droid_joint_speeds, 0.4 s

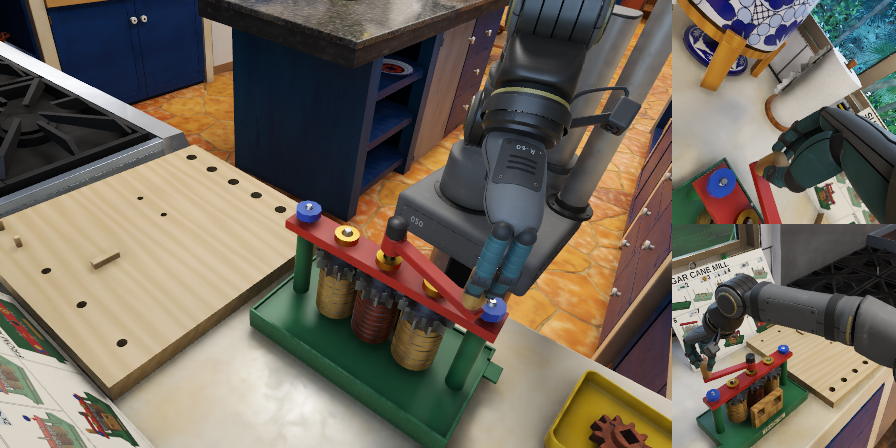R joints -24 14 -3 81 3 48 -4, 534 198 218, 0 0 -100, 92 39 0, 16, tips 13 24 104, 18 52 105, 3 52 105. Torso joints 531. Base. Camera 846 267 471, -63 -48 -61, -67 74 11

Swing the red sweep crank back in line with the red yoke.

[0.08, -0.06, 0.06, 0.08, 0.17, 0.01, -0.29, 0.99, 0.000, 0.000, 0.000, 0.000, 0.000, 0.000, 0.000, 0.000, 0.000, 0.000, 0.000, 0.000, 0.000]
